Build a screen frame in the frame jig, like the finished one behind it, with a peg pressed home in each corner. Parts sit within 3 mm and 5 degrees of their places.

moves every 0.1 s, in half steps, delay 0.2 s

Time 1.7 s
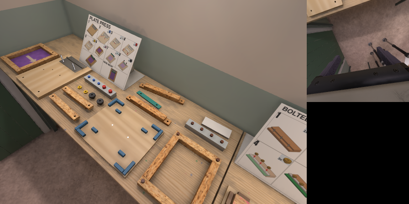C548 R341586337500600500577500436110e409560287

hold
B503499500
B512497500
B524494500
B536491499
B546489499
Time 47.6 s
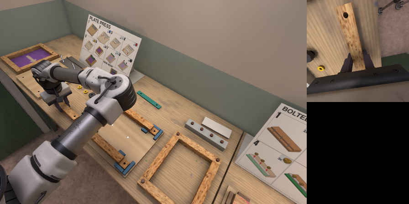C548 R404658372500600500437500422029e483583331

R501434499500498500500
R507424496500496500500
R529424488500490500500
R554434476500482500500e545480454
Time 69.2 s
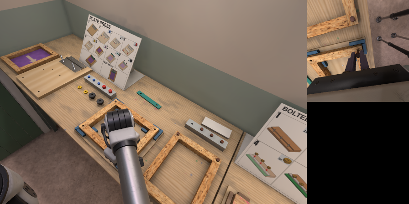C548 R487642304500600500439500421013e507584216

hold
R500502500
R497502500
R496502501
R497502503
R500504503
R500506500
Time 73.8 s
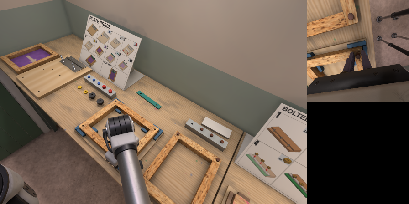C548 R487649304500600499439499421021e508587217

R499482499
R500484500
R500490500
hold
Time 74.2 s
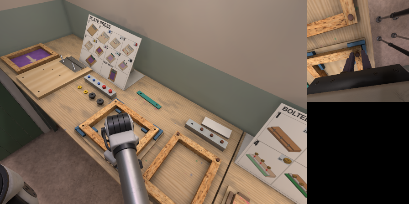C548 R487646304500600500439499421021e507586216

hold
R500500500500500500479
hold
hold
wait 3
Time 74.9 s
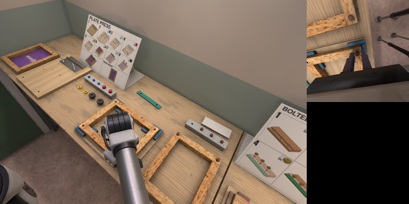C548 R486645304500600499439499421015e507586216

hold
hold
R500504500
R500510500
R500514500
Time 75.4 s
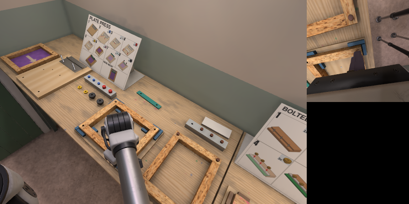C548 R487646304500600499439499421000e507586216

R500518500
R500522500
R500524500
R500520500
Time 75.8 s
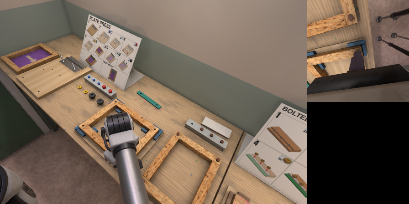C548 R487647304500600500439500421000e507586216

R500518500
R500522500
R500526500
hold
R500528500
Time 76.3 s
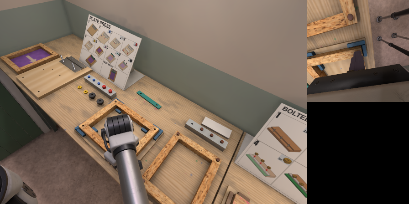C548 R486648304500600500439500421000e508587216

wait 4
R500520500
R500514500
R500508500
R500504500500500500521
hold
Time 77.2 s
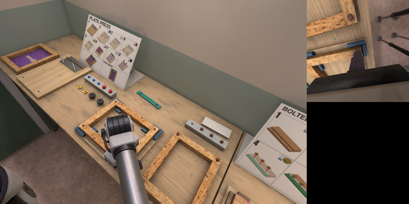C548 R486648304500600500439500421000e508587216

hold
hold
R500504500
hold
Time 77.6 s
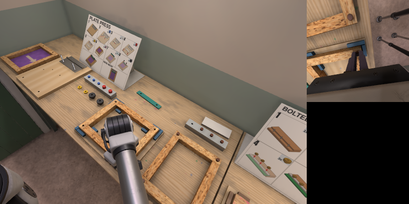C548 R486648304500600500439500421017e507587216

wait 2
R500512503
R500518503
R499520501
hold
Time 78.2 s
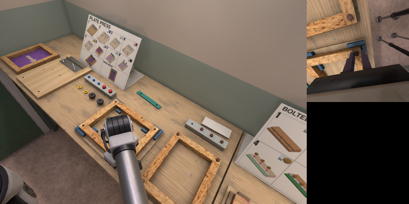C548 R486649304500600500439500421021e508587216

hold
hold
R500504500500500500479
hold
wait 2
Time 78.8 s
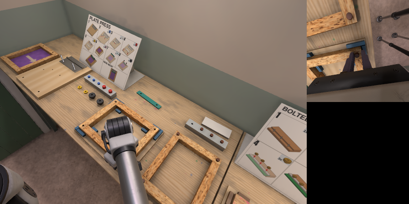C548 R486650304500600500439500421021e508588216

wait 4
R499502499
R500500497
hold
R500498497
R499496499
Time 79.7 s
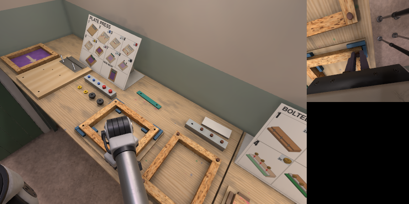C548 R486650304500600500438500421013e508588216

hold
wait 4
R500500500
hold
hold
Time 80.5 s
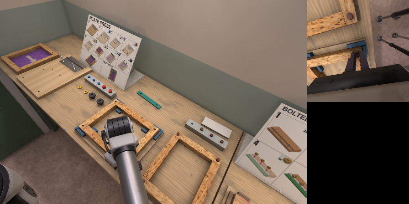C548 R486650304500600500438500421013e508588216

hold
R500498500500500500517
hold
hold
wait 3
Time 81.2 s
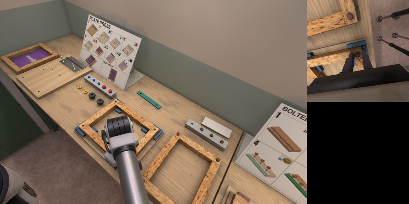C548 R486650304500600500439500421029e508587216

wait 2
R501478499
R507454502
R529448512
R552458523
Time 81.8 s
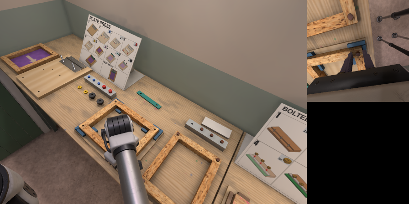C548 R487645304500600500438500421030e507585216

R572474535499500501500
R580484542
R582494545
R584500543
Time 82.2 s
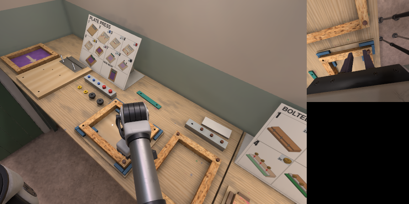C548 R500639311499600499439499421030e509584221

R585504545
R587506546
R587504546
R584502543
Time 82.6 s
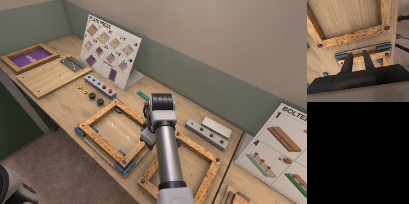C548 R515639319499600499438499421030e512584227

R584502540
R583504539
R584504540
R584504540
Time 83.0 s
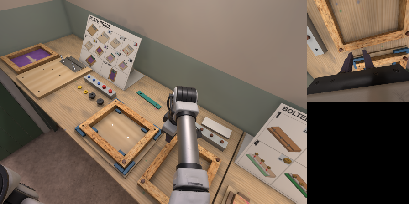C548 R533639327499600499438499421030e516586238

R583504542
R583506542
R581508543
R578508540
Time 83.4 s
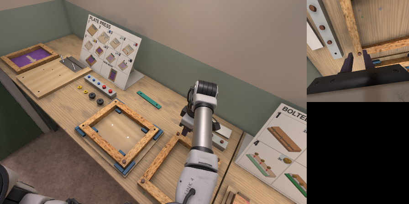C548 R550640336499600499438499421030e519588250

R573514537
R565524531
R548536524
R532544515
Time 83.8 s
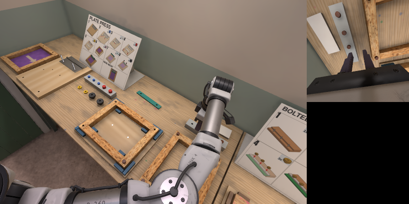C548 R567643344499600499438499421030e519591268

R515542508
R503536503
R499522501
R499510499
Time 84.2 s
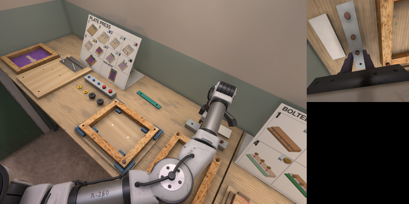C548 R571651346499600499439499421030e519595272

hold
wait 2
R500502500
R501504501500500500470
hold
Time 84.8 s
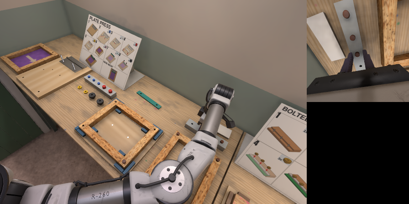C548 R571652346500600499439499421030e519596272

hold
hold
hold
hold
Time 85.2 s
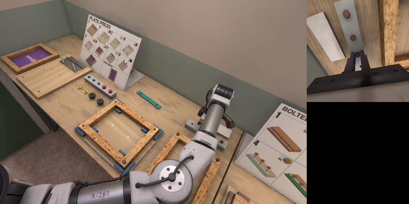C548 R571653346500600500439499421013e519596272

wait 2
R500478500
R499456501
R490438498
R477436499
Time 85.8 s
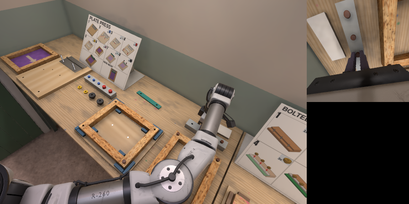C548 R571650346500600500438500421012e519595272

R449446494
R424460490
R410480489
R407492492
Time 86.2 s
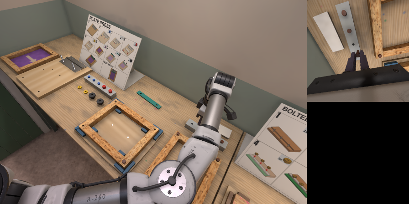C548 R562638345500600500438500421012e519588266

R407502492
R407504492
R410502492
R412502495
